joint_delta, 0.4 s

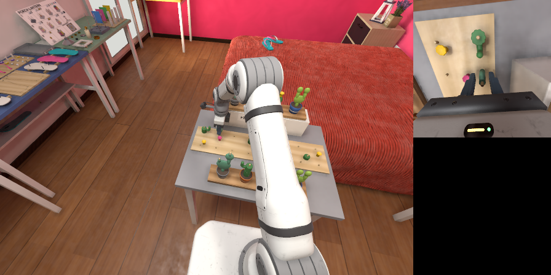R joints -19 52 86 0 43 112, 642 199 44, 0 0 -100, 100 -5 0, 30. Torso joints 505. Base. Camera 0 162 752, 63 10 -77, 16 -99 0

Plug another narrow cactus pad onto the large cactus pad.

R498503496500501502493 B500500500
